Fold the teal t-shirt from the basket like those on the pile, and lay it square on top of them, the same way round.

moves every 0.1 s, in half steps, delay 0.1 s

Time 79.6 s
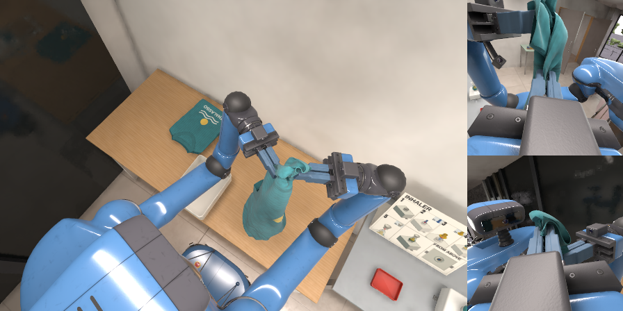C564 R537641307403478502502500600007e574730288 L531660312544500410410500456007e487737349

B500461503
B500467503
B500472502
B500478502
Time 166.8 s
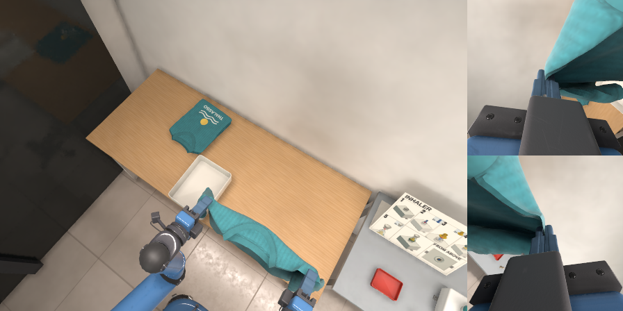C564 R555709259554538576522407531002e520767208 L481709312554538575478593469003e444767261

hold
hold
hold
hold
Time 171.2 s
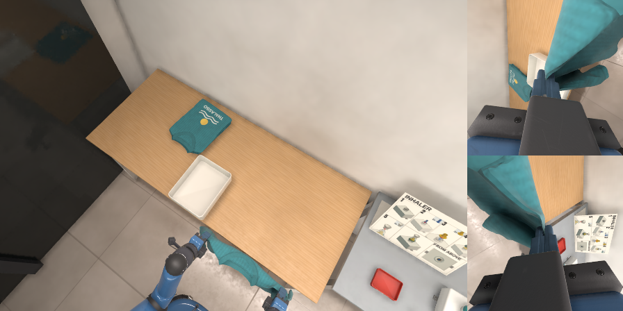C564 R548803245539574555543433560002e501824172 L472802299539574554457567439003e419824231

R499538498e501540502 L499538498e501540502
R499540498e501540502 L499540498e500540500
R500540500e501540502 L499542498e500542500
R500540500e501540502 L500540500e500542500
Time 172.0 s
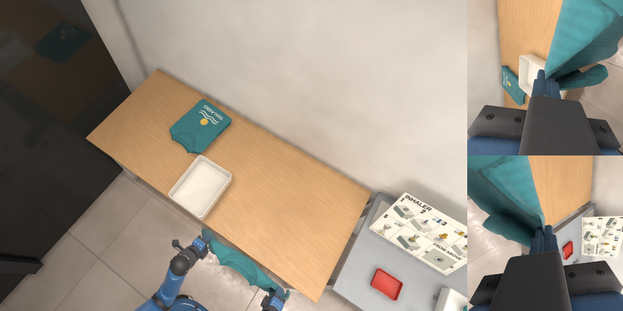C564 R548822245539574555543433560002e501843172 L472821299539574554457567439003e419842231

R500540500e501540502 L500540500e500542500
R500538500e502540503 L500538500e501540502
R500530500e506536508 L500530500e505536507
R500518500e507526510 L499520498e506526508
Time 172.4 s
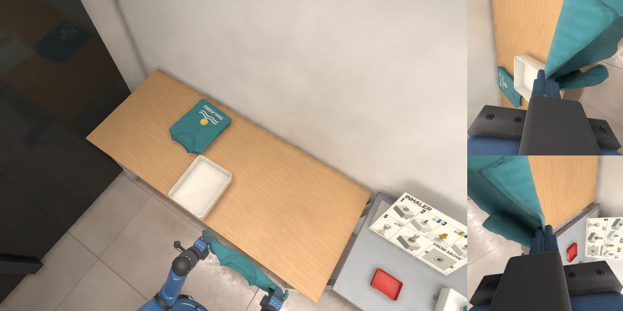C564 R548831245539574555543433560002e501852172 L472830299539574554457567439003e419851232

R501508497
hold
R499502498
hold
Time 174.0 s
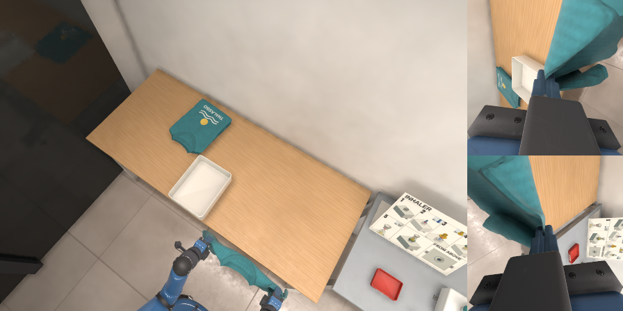C564 R548834245539574555543433560002e502855173 L472833299539574554457567439003e420855232

hold
hold
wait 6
B503500500
B506500500
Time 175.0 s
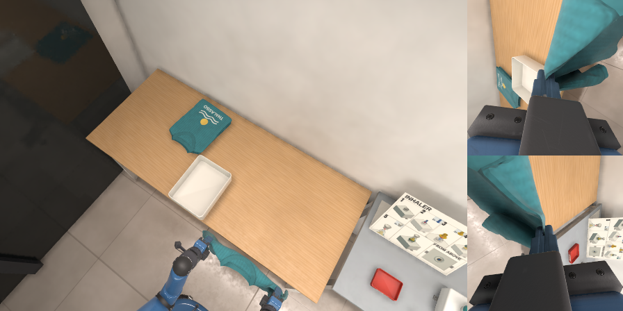C564 R548834245539574555543433560002e502855173 L472833299539574554457567439003e420855232

B509500500
B512500500
B515500500
B518499500
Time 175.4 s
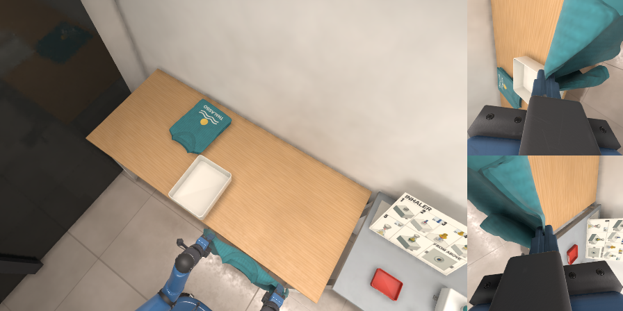C564 R551834249539574555543433560002e504855176 L475833303539574554457567439003e422855235

B520499500
B522500500
B524500500
L498500501 B527499500
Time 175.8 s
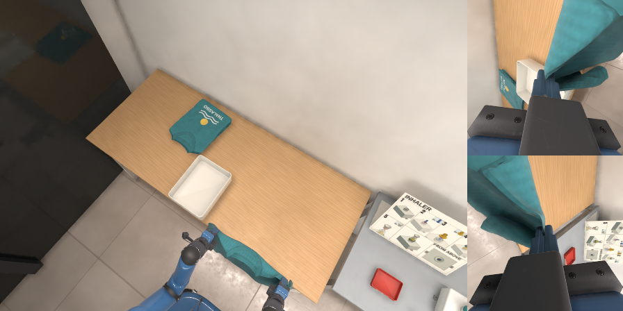C564 R556834256539574555543433560002e509855183 L480833310539574554457567439003e427855242

B529499500
B531500499
B532500499
B533499500
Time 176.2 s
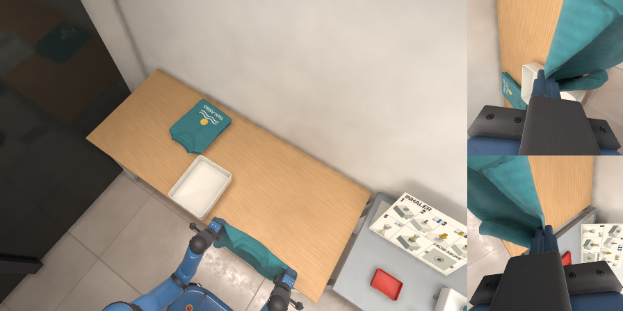C564 R564834267539574555543433560002e517855193 L488833321539574554457567439003e435855253

B535499500
B537499500
B537500500
B538500500
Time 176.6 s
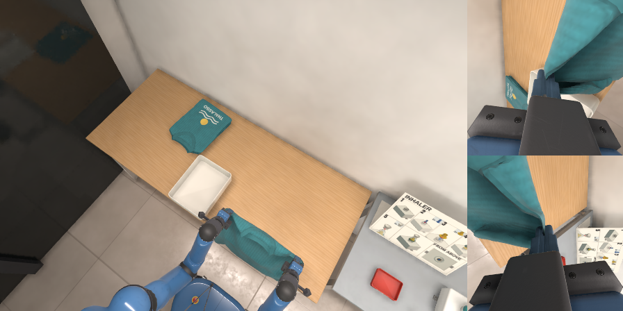C564 R573834279539574555543433560002e526855206 L497833333539574554457567439003e444855265

B538499499
B538499500
B539499500
B539499500
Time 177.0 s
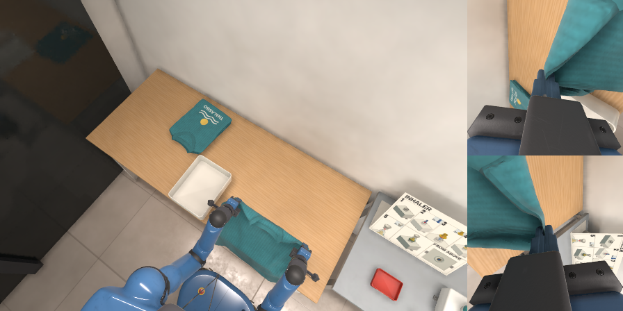C564 R583834293539574555543433560002e536855219 L508833347539574554457567439003e454855278

B538499500
B537500500
B537500499
B536499499
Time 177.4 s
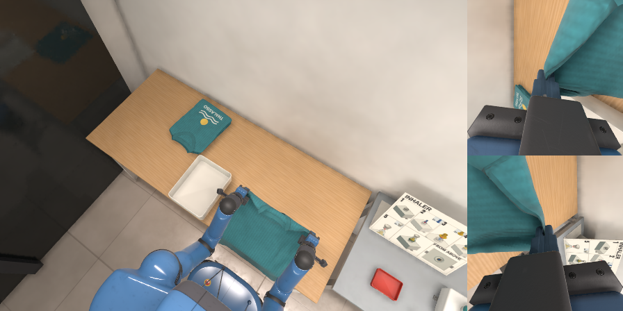C564 R594834306539574555543433560002e546855233 L518833361539575554457567439003e464855292

B534499500
B532500500
B531500500
B530499500
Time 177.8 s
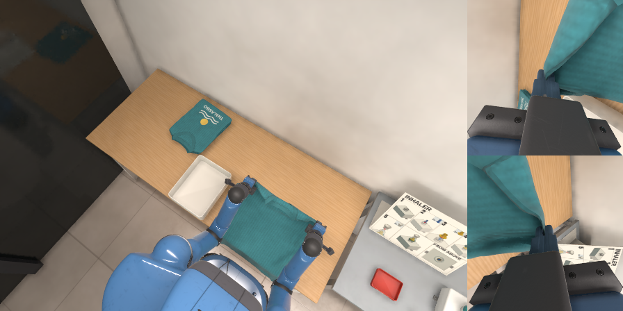C564 R603834318539574555544433560002e555855245 L527833373539574554457567439003e473855304

B528499500
B526500500
B523500500
B520499499
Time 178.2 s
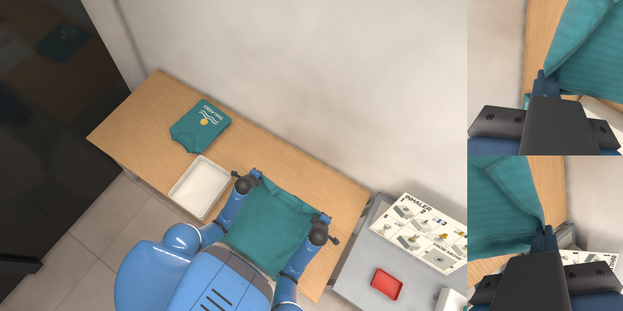C564 R610834328539574555543433560002e562855255 L534833382539575554457567439003e481855315

B518499499
B516500500
B513500500
B510500500
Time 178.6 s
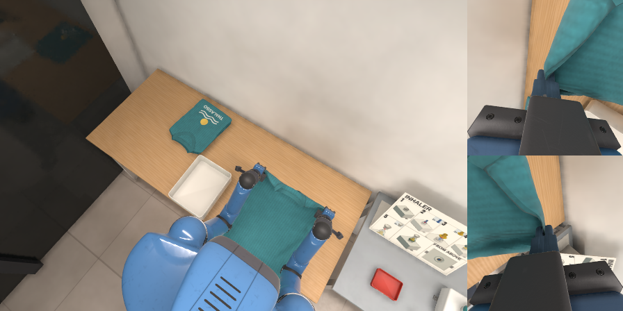C564 R614834334539574555544433560002e567855261 L539833388539574554457567439003e486855321

B507500500
B504500500
hold
hold
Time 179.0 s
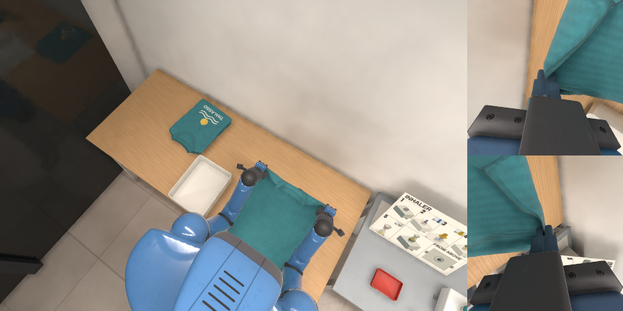C564 R616834336539574554544433560002e569855264 L540833391539575554457567439003e488855324

hold
hold
hold
hold
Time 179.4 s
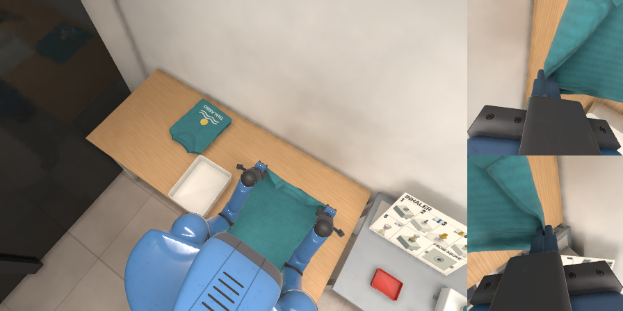C564 R616834336539574555543433560002e569855264 L540833390539574554457567439003e488855324

hold
hold
hold
hold
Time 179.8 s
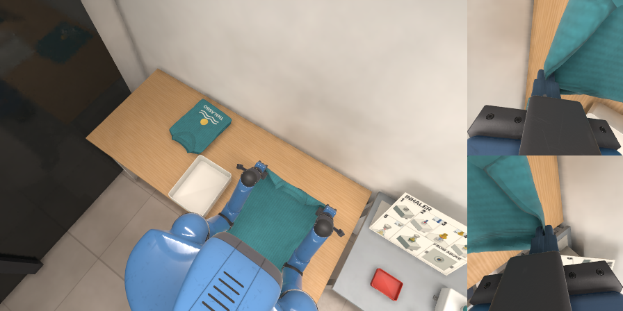C564 R616834336539574555544433560002e569855264 L540833390539574554457567439003e488855324

hold
hold
hold
hold
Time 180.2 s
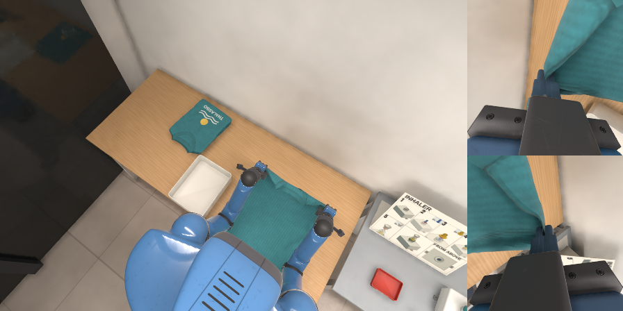C564 R616834336539574555544433560002e569855264 L540833390539574554457567439003e488855324

hold
hold
hold
hold
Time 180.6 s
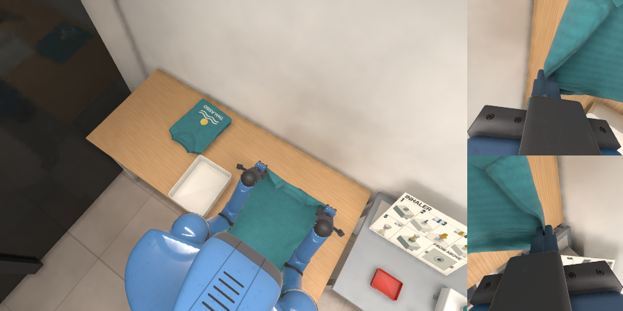C564 R616834336539574555544433560002e569855264 L540833390539574554457567439003e488855324

hold
hold
hold
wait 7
R502512503498500501500 L502512503498500501500
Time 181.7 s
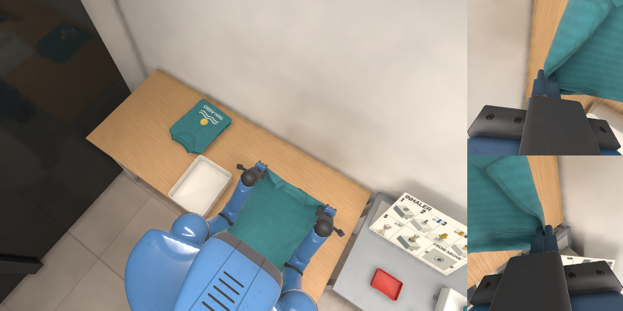C564 R616834336539574555544433560002e569855264 L540833390539574554457567439003e488855324

R507526510497500502500 L504526509497500502500
R510540518495500503500 L508540514495500503500
R513548522495500503500 L511548519493500505500
R513552525493500505500 L512552524493500505500
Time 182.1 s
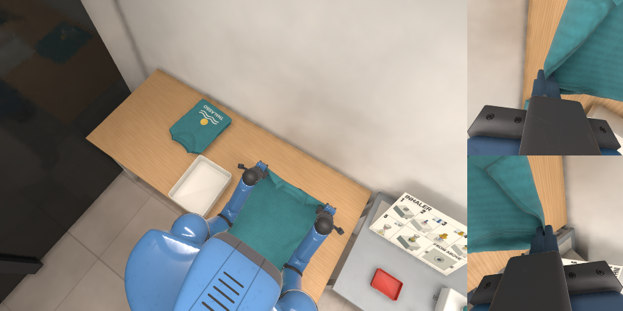C564 R617841339537577552545436562002e569856263 L542840393537577552455564438003e487856323

R513552525493498505500 L513552525493498505500
R516550526493498505500 L514552524493498505500
R517548525492500503500 L516550526493500505500
R518546526492500503500 L517548527493500505500
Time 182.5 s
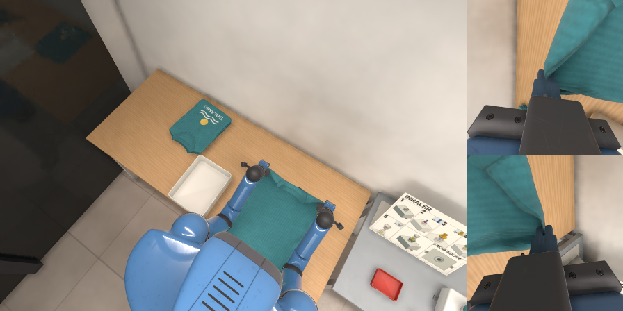C564 R621852344534581548547441566002e569856263 L545852398534581548453559434003e486856323

R520548528493500505500 L516546530493500505500
R521546529493500505500 L516546530493500505500
R522544531493500505500 L518546529493500505500
R523540533493500505500 L519542531495500503500
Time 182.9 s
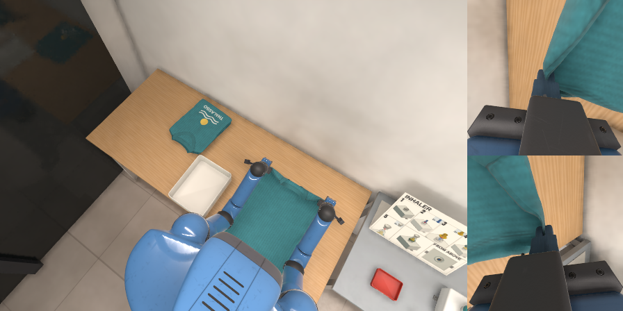C564 R625863351531584544548446569002e571854266 L549862405531585543451553431003e487854325

R522540536493500505500 L520540532495500503500
R522538536495500503500 L522538536495500503500
R524538534495500503500 L525540536495500503500
R525536536495500503500 L526536538495500503500
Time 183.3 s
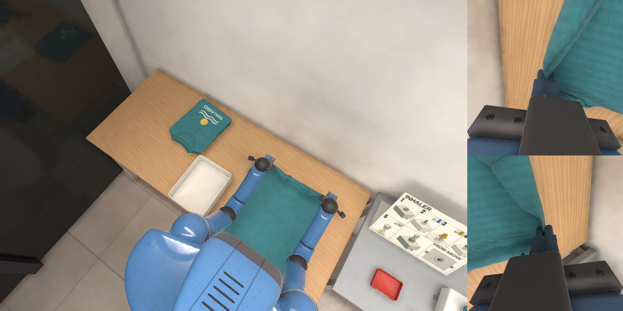C564 R631872359528587540550451571002e574850271 L554872413528587540450549429003e491851330

R526534538495500503500 L526532538493500505500
R526532538495500503500 L526532538493500505500
R526532538495500503500 L528532539496500505500
R526530538495500503500 L526532540498500504500
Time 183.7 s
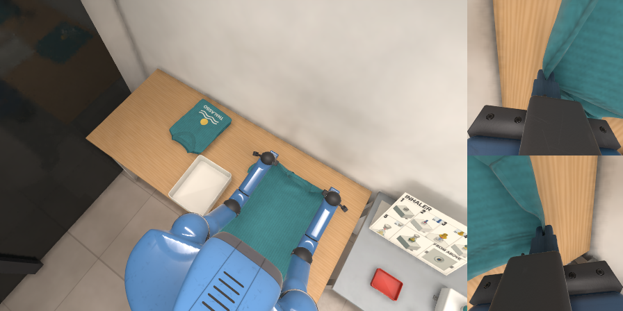C564 R637880367525590536552456573002e579844279 L560880421525590535448543426003e496845338

R528528539 L527530542498500501500
R530526543498500501500 L527528542498500501500
R528524544 L528526539498500501500
R524518537 L523520533
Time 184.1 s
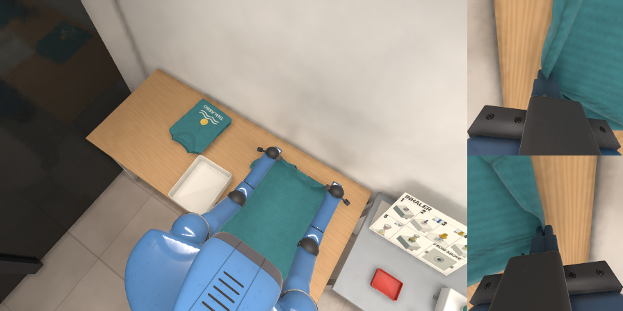C564 R643887376524591533553459575002e585834288 L566887430523591534447541426003e503835346

R517512525500498500500 L517512525
R508504511 L508504511
R502498503500500500500
R499498498 L499498498
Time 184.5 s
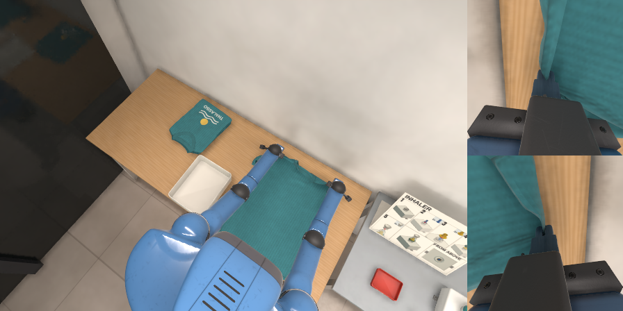C564 R646889381523591533552459575002e590824295 L569889435523591534447541426003e507826352

hold
hold
hold
hold
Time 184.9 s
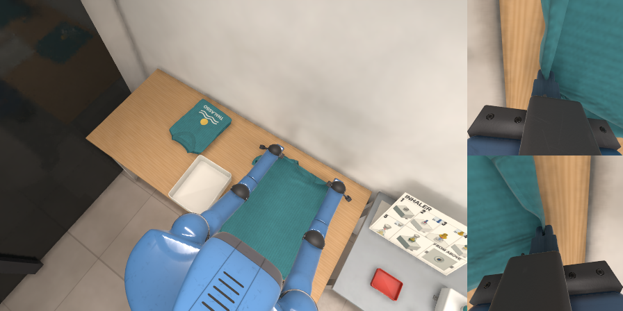C564 R646889381523591533552459575002e590823295 L569889435523591534447541426003e507826352

hold
hold
R500500500500500500517 L500500500498500501517
R500500500 L500500500
hold
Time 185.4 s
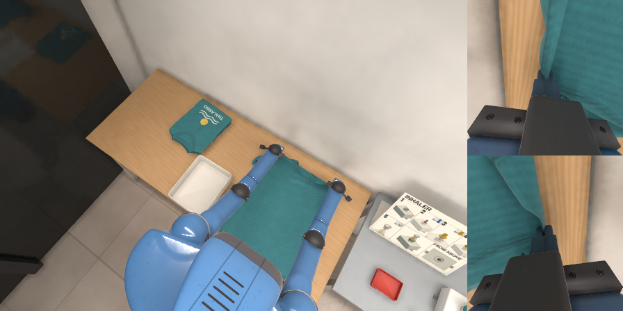C564 R646889381523591533552459575002e590823295 L569889435523592533447540425003e507825352

hold
hold
hold
hold
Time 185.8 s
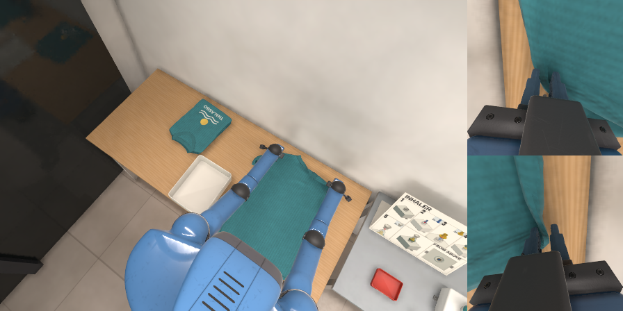C564 R646889381523591533552459575019e590823295 L569889435523592533447540425020e507825352

hold
hold
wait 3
R503494505503500498500 L503494508505500497500
R510488510508500494500 L508488514510500493500
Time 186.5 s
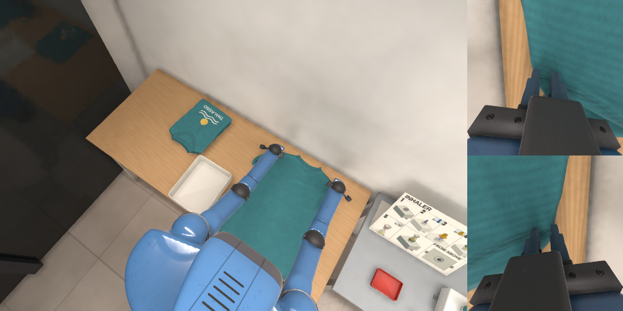C564 R646889381523591533552459575019e590823295 L569889435523592533447540425020e507825352

R510474510511500492500 L508474514513500491500
R507458507515500490500 L507460510514498488500
R507446503515502490500 L502448506514498488500
R507444495514504492500 L495442503512496489500
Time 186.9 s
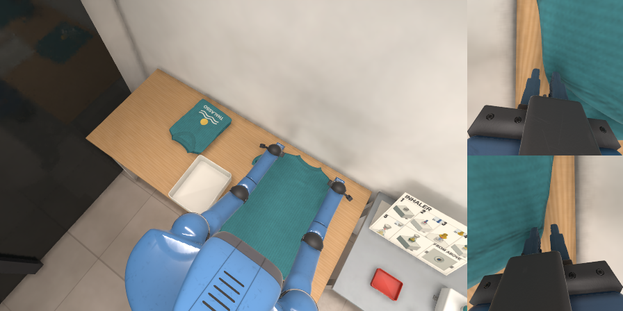C564 R648884383529587541550450571019e588828292 L571884438529587541450550429020e505829350

R505452487513514501500 L486450500505486489500
R503464476509526509500 L477462499495474489500
R503468466508532511500 L467470499492468489500
R503470456508532511500 L459472497492468489500
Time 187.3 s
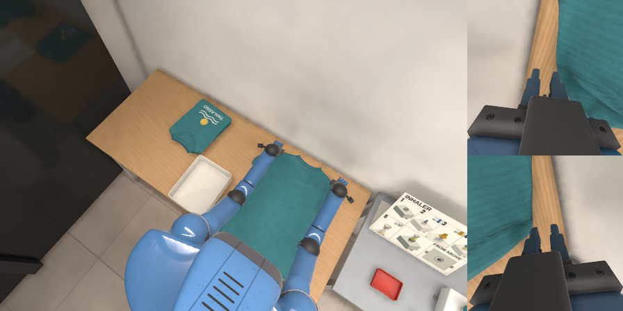C564 R649873380534583545557444561019e586834287 L568873438531583547463556426020e502835347

R504472446508530511500 L447472493492470489500
R504472439508530511500 L439468494492470489500
R503476432508532511500 L432474494492468489500
R504480426508532511500 L429478493492468489500
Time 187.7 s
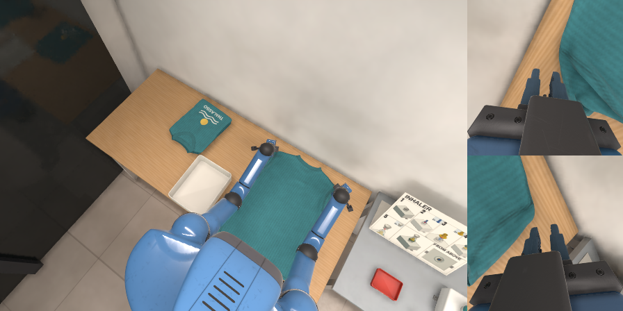C564 R650867369537583542574447541019e584840281 L557867437527583549487554417020e497839345

R502482423508532511500 L425482491492470489500
R501484421508532511500 L426486488492470489500
R501486418508530511500 L423488488492468489500
R503486420508530511500 L425486487492468489500
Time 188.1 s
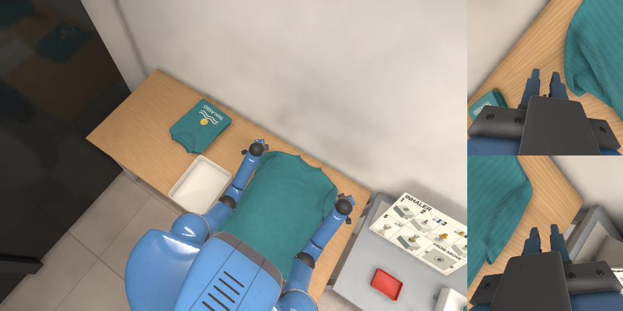C564 R650863352539584538586451518019e582847272 L541863435523584550512548413020e490845342

R506488425508532511500 L430486488492470489500
R507488429508532511500 L433490488492470489500
R507488429508532511500 L433492488494468487500
R507490429508532511500 L432492484495468489500
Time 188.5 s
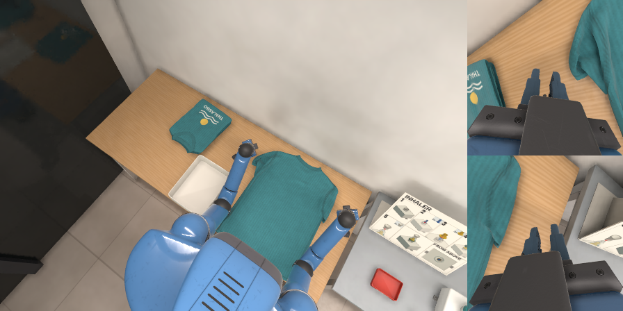C564 R651860335541584535591459494019e581851265 L525860432519585550537541417020e484848340

R506490428507532510500 L430490481493468490500
R504490429507532510500 L429492479492468489500
R506490428507532510500 L429492479493468490500
R509494425507532510500 L428492477493468490500
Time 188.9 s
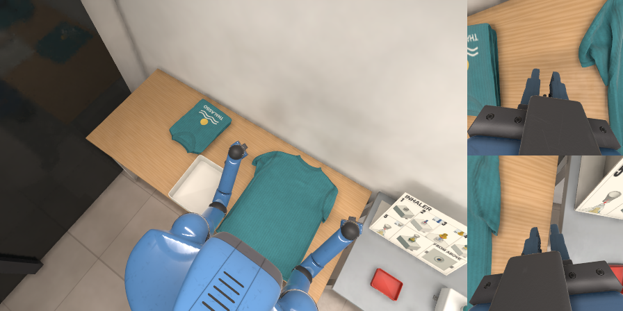C564 R652857319542586530589467469019e580854258 L510858429514585550560533427020e478852337

R510494424507530510500 L428494474495468489500
R509496423509530509500 L427496473495468489500
R509496423509532509500 L427496473493468490500
R509496425507532510500 L431496471493470490500
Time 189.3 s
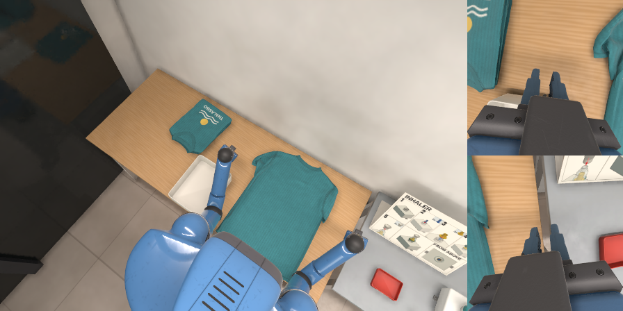C564 R654856303543587526581476447019e579856252 L494857423510587549578524443020e472854333

R508498438506526508500 L443498474494476492500
R505500455505518507500 L460500482495482493500
R503500476 L480500492498490497500
L493502497
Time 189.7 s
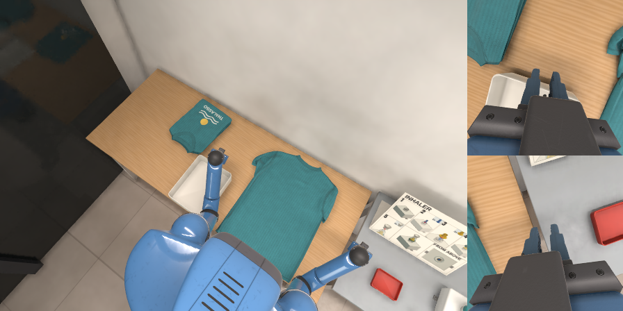C564 R655856289542588522570484431019e579857247 L481856418507588547589516457020e468856330

hold
hold
hold
L500498500
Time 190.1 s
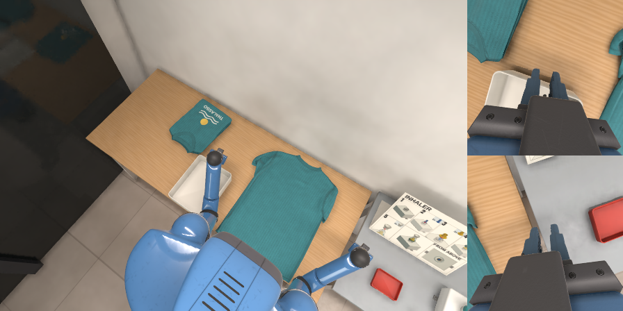C564 R655856288541588521570484430019e579857247 L480857418506588547590516459020e467856330

hold
hold
hold
R492502513497494500522
R485506528496486501500
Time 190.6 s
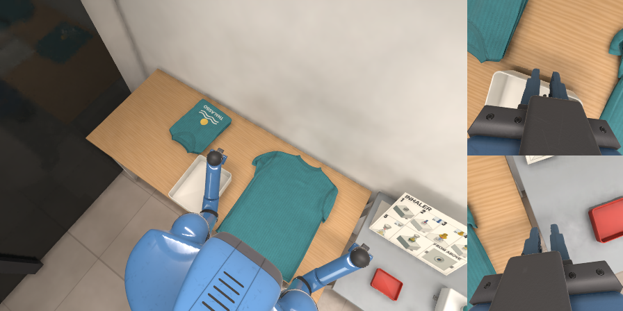C564 R655856288542588521570484430019e579857247 L480856418506588547590516458020e467856330

R477510540493478500500
R472514551490472500500
R471518552488468501500
R471516549488466501500
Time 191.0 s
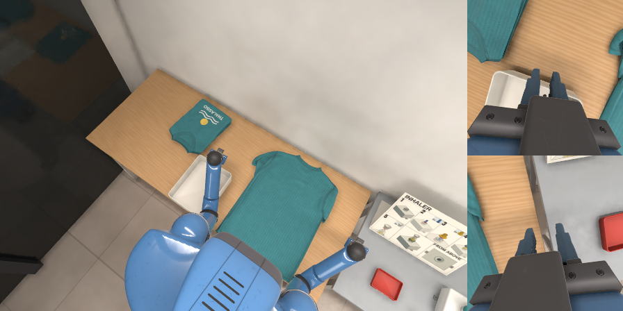C564 R651858297538590523580480443041e578857250 L480856418506588547590516458020e467856330

R473516548490468502500
R472516547491468501500
R472516544490468500500
R474518540488468501500
